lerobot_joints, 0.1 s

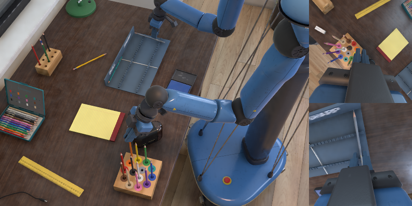R joints 46 -2 96 3 -85 -14, 352 -481 55, 15 -9 -99, -53 -85 0, 17. L joints -7 7 111 -8 -89 15, 565 186 218, 49 8 -87, 18 -98 0, 6. Torso joints 739. Base. Camera 564 850 1357, -8 -57 -82, -98 18 -2
{"right_j1.pos": 45.8, "right_j2.pos": -2.2, "right_j3.pos": 96.2, "right_j4.pos": 2.6, "right_j5.pos": -84.5, "right_j6.pos": -13.7, "right_grip.pos": 18, "left_j1.pos": -7.3, "left_j2.pos": 6.9, "left_j3.pos": 110.6, "left_j4.pos": -8.4, "left_j5.pos": -88.8, "left_j6.pos": 15.5, "left_grip.pos": 6, "t1.pos": 739.0, "forward.pos": 0.0, "left.pos": 0.0, "turn_left.pos": 0.0}

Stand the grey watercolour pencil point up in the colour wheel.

{"right_j1.pos": 45.7, "right_j2.pos": -1.5, "right_j3.pos": 92.5, "right_j4.pos": 2.5, "right_j5.pos": -81.2, "right_j6.pos": -13.4, "right_grip.pos": 18, "left_j1.pos": -5.3, "left_j2.pos": 7.7, "left_j3.pos": 108.0, "left_j4.pos": -7.5, "left_j5.pos": -86.7, "left_j6.pos": 14.0, "left_grip.pos": 0, "t1.pos": 739.0, "forward.pos": 0.1, "left.pos": 0.1, "turn_left.pos": 0.0}
